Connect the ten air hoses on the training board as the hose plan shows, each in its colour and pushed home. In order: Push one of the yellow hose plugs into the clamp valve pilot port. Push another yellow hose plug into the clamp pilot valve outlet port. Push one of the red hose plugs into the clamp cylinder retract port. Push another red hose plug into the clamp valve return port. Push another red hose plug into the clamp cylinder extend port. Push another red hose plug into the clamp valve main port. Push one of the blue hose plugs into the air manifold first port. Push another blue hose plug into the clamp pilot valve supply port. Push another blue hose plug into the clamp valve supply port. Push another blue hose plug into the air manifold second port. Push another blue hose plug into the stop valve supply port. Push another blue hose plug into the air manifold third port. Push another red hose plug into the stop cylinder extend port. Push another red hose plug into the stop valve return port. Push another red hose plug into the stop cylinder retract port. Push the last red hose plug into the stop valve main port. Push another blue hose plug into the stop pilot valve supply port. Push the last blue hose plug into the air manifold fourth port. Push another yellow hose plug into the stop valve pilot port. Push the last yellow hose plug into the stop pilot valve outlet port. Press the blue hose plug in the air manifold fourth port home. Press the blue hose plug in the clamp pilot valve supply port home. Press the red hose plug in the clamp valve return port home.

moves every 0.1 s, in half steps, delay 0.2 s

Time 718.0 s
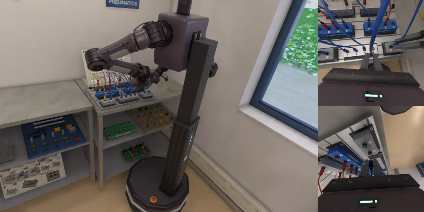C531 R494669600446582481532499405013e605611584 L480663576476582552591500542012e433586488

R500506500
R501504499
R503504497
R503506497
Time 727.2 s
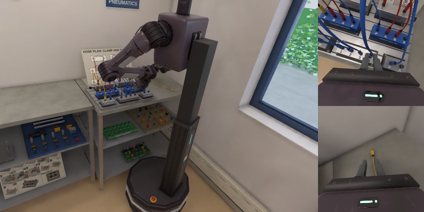C531 R497679711473557578596511525025e583613622 L479671587457582538565500576012e446604498

R494522541
R498524524
R498518510
hold
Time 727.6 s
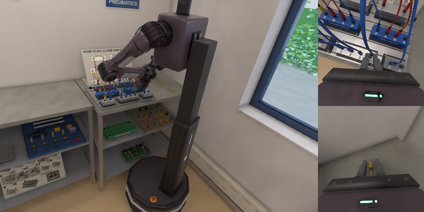C531 R495683724479558579596499527025e570611629 L479671587457582538565500576012e446604499

hold
hold
hold
hold
hold
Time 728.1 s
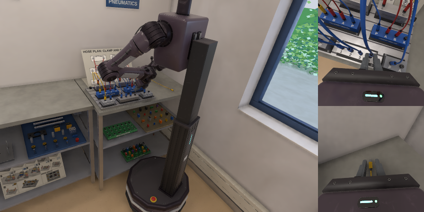C531 R494684725478558579596500527025e567611630 L479671587457582538565500576012e446604499

hold
R500496497
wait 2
L502502496
L502506496
L500508497
L502510496
L502508496
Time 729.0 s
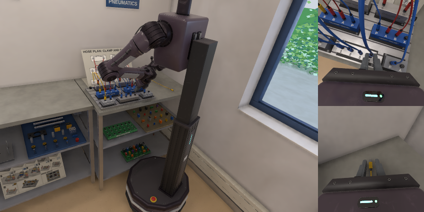C531 R494684725478558579596500527025e567611630 L479671586457582538565500576012e446603499

L500506497
L500506497
L502508496
L500506497
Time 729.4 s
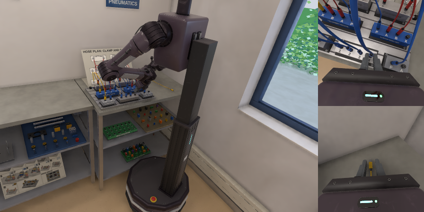C531 R494684725478558579596500527025e567611630 L479673586457582538566500576012e446603500

L500506497
L500506497
R500498497 L502508496
L500498497500500500500
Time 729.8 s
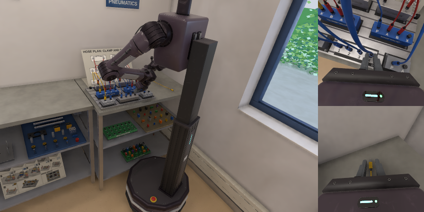C531 R494684725478558579596500527025e567611630 L479675586457582538565500576012e446603500

R500496497 L502498496
hold
R503496497
hold
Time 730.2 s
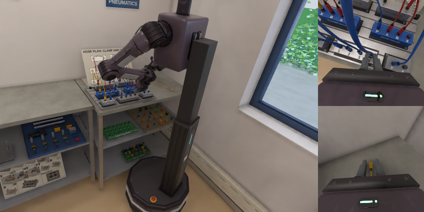C531 R494684725478558579596500527025e567611630 L478675586456582538565500576012e446603500

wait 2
L502502496
L502504496
L502506496
L502506496499502499500
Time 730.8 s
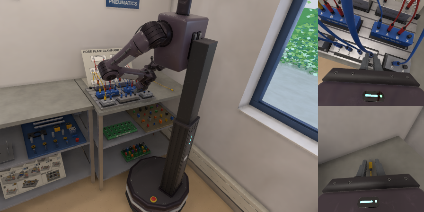C531 R494684725478558579596500527025e567611630 L478675586456582538565500576012e446603501

hold
hold
L502502496
L502504496
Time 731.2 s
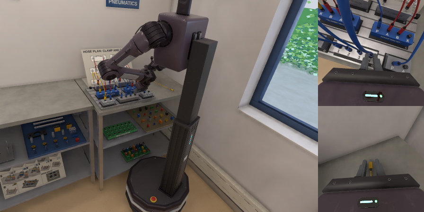C531 R494684725478558579596500527025e567611630 L478676586457582538566500575012e446603501

L502506496
L502506496500500500500
L502506496
L500506497
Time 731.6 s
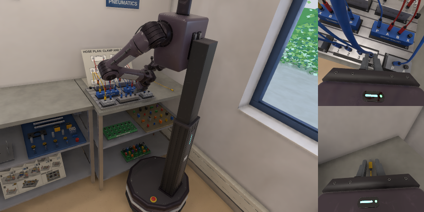C531 R494684725478558579596500527025e567611630 L478676586457582538566500575012e446603501

L500508497
L500510497
L500510497500500500500
L500510497499500501500
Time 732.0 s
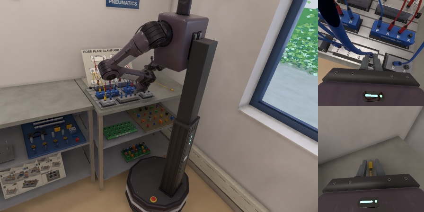C531 R494684725478558579596500527025e567611630 L478677586456581538566500575012e446603501

L500512497
L499512496500500500500
L499512496500500500500
L499510496
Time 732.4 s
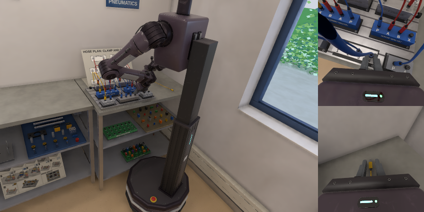C531 R494684725478558579596500527025e567611630 L478677586455581538565500576012e446602503

L499510496499498501500
L499510496
L497510497
L497512497500500500500
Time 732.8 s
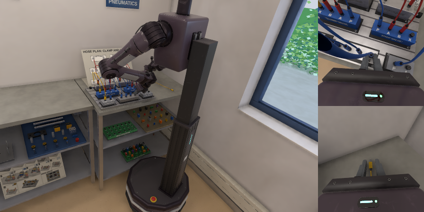C531 R494684725478558579596500527025e567611630 L478678586454580538565501576012e445602504

hold
L500500497
hold
hold
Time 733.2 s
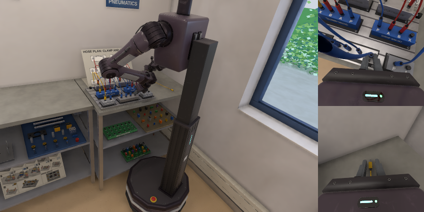C531 R494684725478558579596500527025e567611630 L478678586454580539565501576012e445602505

hold
hold
hold
L500498497
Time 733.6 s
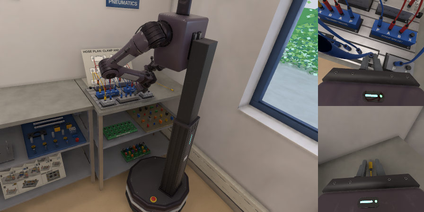C531 R494684725478558579596500527025e567611630 L478678586454580538565501576012e445602504

L500496497
L500494497
hold
L501492499
L501490499
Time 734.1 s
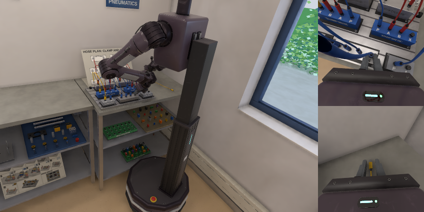C531 R494684725478558579596500527025e567611630 L478678586454580538565501576012e445602504

L501488499
L501488499
L501488499
L501488499
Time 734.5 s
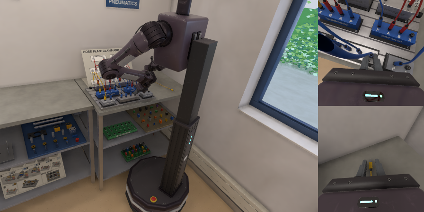C531 R494684725478558579596500527025e567611630 L478678586455581538565501576012e446603503

hold
L500494497
L500494497
hold
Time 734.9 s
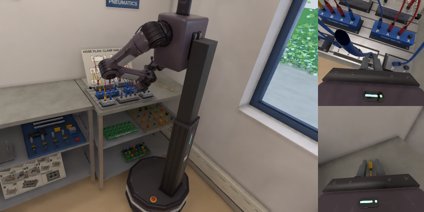C531 R494684725478558579596500527025e567611630 L478676586454580538565501576012e446602503

hold
hold
hold
hold
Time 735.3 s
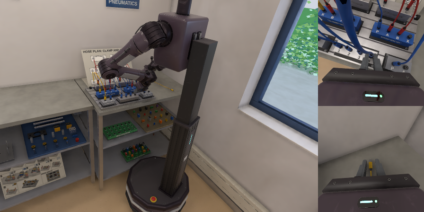C531 R494684725478558579596500527025e567611630 L478675586454580538565501576012e445602503

L500498497
L500494497
L500492497500502497500
L499494499497502494500
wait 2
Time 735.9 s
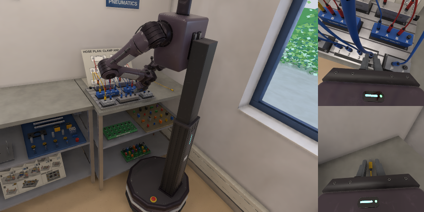C531 R494684725478558579596500527025e567611630 L478674587455581538565500576012e445602502

hold
hold
hold
hold
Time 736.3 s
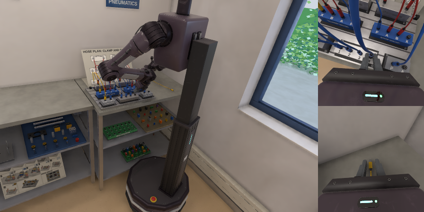C531 R494684725478558579596500527025e567611630 L478674587456582538566500576012e446603500

L500496494501500499500
hold
L500500497
L503504497
L503506497
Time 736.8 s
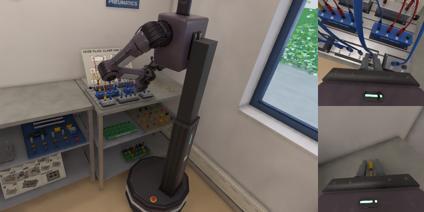C531 R494684725478558579596500527025e567611630 L478674586457582538566499576012e446603499

L501506499
L500506497
L500504497
L500506497
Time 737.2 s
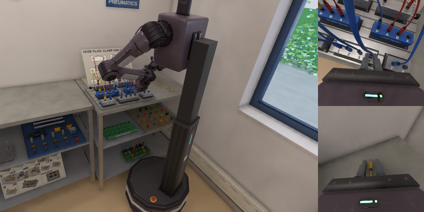C531 R494684725478558579596500527025e567611630 L478675586457582538565500576012e446603500

L500508497
L502510496
L502510496
L500500497500500500500
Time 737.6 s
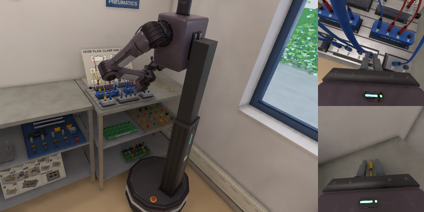C531 R494684725478558579596500527025e567611630 L478676586457582538565499576012e446603500

hold
hold
hold
hold
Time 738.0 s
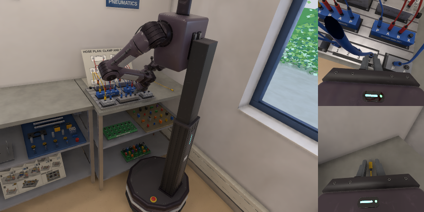C531 R494684725478558579596500527025e567611630 L478677586457582538565499576012e446603500

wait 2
L502500496
L500504497
L500508497
L500512497
L500516497
L500516497
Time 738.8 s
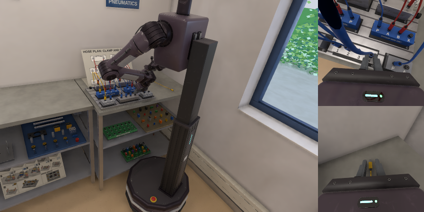C531 R494684725478558579596500527025e567611630 L478677586456581538565499576012e446603501

L500516497
L500514497
L500516497
L500520497
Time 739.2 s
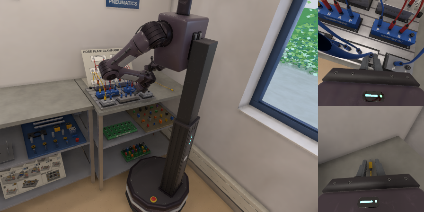C531 R494684725478558579596500527025e567611630 L478678586456581539565499576012e446603502

L499500499500500500500
L500500497499502499500
hold
hold
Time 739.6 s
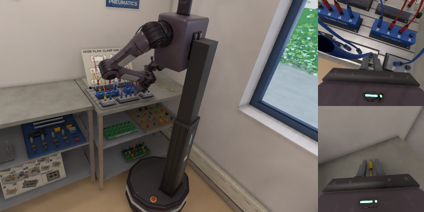C531 R494684725478558579596500527025e566611630 L478678586455581539565499576012e446602503

hold
hold
L500500497499500499500
L500498497
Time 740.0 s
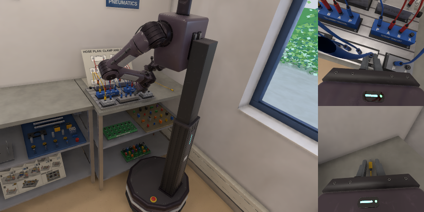C531 R494684725478558579596500527025e567611630 L478678586456581539566499575012e446603502

L500496497
L500494497
hold
L500492497
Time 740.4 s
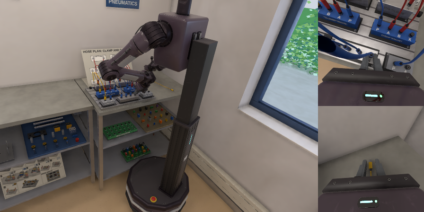C531 R494684725478558579596500527025e567611630 L478678586457582538566500575012e446603501

hold
L502490496
L502488496
hold
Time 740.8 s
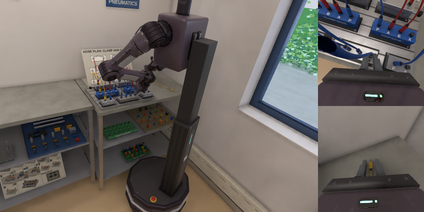C531 R494684725478558579596500527025e567611630 L478678586457582538566499575012e446604500

L502490496
L500490497
hold
hold
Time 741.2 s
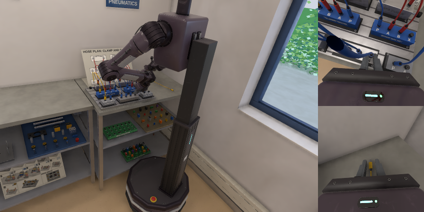C531 R494684725478558579596500527025e567611630 L478677587457582538566499575012e446603500

hold
L500498497
hold
hold
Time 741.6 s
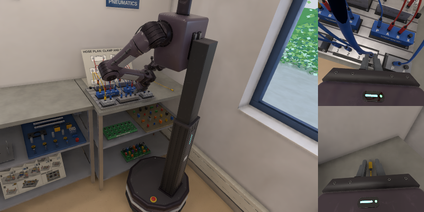C531 R494684725478558579596500527025e567611630 L478676586457582538566499575012e446603500

hold
hold
L499498496
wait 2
L499492496
L499488496
L499482496
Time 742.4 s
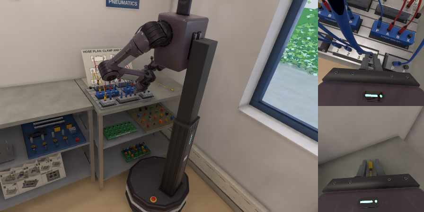C531 R494684725478558579596500527025e567611630 L478676586457582538566499575012e446603500

L499482496
L501482499
L503484497
L503490497
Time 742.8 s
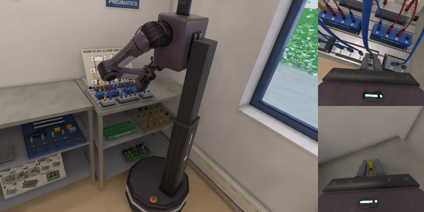C531 R494684725478558579596500527025e567611630 L478673586457582538566500575012e446603499

hold
hold
hold
hold
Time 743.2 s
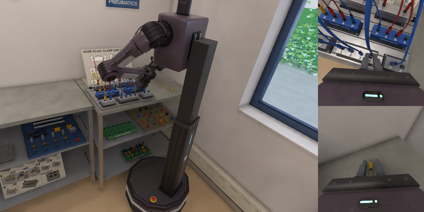C531 R494684725478558579596500527025e567611630 L478671586457582538566500575012e446603498

hold
L502502496
L502508496
L503510497
L503508497
L503506497
L503504497
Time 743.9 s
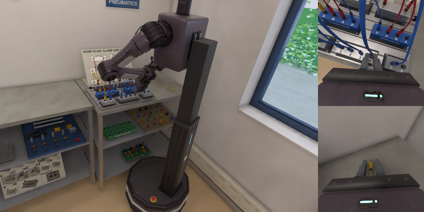C531 R494684725478558579596500527025e567611630 L478673586457582538566500575012e446603499

L503504497
L501506499
L501506499
L501504499
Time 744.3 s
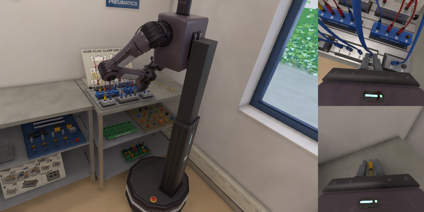C531 R494684725478558579596500527025e567611630 L479674586457582538566500575012e446603500

L500506497
L500508497500500500500
L500498497
L503494497
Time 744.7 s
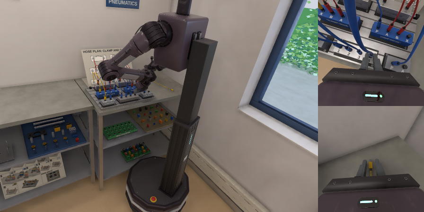C531 R494684725478558579596500527025e567611630 L478675586456581538566500576012e446603500

hold
hold
hold
hold
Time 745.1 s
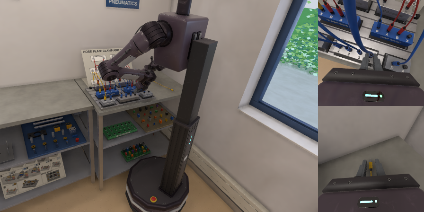C531 R494684725478558579596500527025e567611630 L478675587456582538566500576012e446603500

hold
L500500497
hold
L499504496
L499506496
L499508496
L500508494
L500510494
L500510494
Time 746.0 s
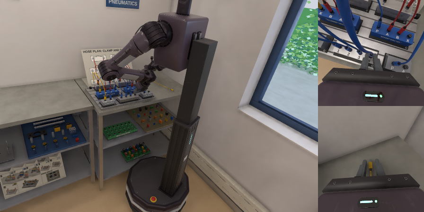C531 R494684725478558579596500527025e567611630 L478676586457582538566500575012e446603500

L499508496
L499510496
L499512496
L499514496
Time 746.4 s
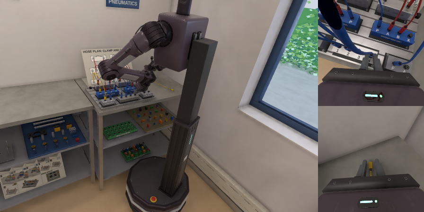C531 R494684725478558579596500527025e567611630 L478677586456581539566499575012e446603501

L499516496
L499516496
L499514496
L499518496
